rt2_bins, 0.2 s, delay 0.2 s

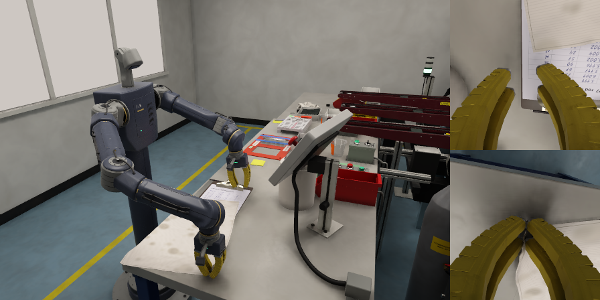R 663 -590 877, 0 0 -100, -100 6 0, 0. L 636 -104 950, 14 -2 -99, -99 -5 -14, 32. Camera 973 -1339 1661, -29 88 -38, 95 31 -3

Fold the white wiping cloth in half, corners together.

0 128 128 128 128 128 128 255 128 128 128 128 128 128 185
